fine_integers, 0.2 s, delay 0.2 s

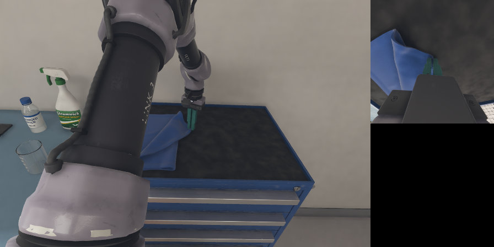R 790 273 976, 0 0 -100, 33 -94 0, 4. Camera 292 -152 1460, 60 55 -58, 70 -71 4
79015,27306,97602,-30972,-5243,23,438

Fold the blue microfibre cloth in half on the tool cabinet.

77857,29791,103723,-30500,-5165,-1668,0
